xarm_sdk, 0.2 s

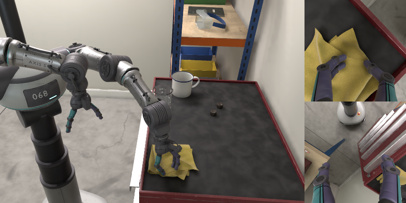R 324 32 1090, 0 0 -100, 0 100 0, 83, tips 0 -50 96, 8 49 97, -8 49 97. L 535 170 975, 36 -3 -93, -8 -100 0, 29, tips 0 20 96, 8 -20 97, -8 -21 96. Camera 891 -208 1573, -62 54 -57, 65 76 1
right.set_servo_cartesian([324.1, 32.4, 1090.1, 180.0, 0.1, -180.0])
right.set_gripper_position(850)
right.move_thumb(0.0, -49.8, 96.1)
right.move_index(7.6, 49.0, 96.9)
right.move_middle(-7.6, 49.0, 96.9)
left.set_servo_cartesian([534.5, 169.6, 974.9, 179.9, -21.0, -4.7])
left.set_gripper_position(293)
left.move_thumb(0.0, 19.6, 95.8)
left.move_index(7.6, -20.0, 97.2)
left.move_middle(-7.6, -20.8, 96.1)

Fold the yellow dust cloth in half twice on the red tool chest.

right.set_servo_cartesian([324.4, 32.4, 1090.0, 180.0, 0.1, -180.0])
left.set_servo_cartesian([534.4, 166.0, 973.5, 180.0, -21.1, -4.7])
left.set_gripper_position(405)
left.move_thumb(0.0, 25.6, 95.8)
left.move_index(7.6, -22.8, 97.2)
left.move_middle(-7.6, -28.2, 97.1)
